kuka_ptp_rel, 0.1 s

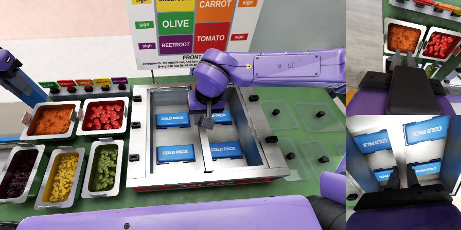R joints 115 45 74 127 75 98 -132, 376 -113 909, 0 0 -100, 0 100 0, 21. L joints 158 67 29 99 -32 -111 56, 468 421 993, 0 0 -100, 0 -100 0, 18. Torso joints 658. Base. Head -4 58. Camera 119 -5 1359, 53 -4 -85, -7 -100 0

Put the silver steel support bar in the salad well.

R: PTP_REL {A1 -0.26, A2 -0.15, A3 -0.13, A4 -0.04, A5 -0.18, A6 -0.28, A7 0.22}
R: GRIP(7.7)
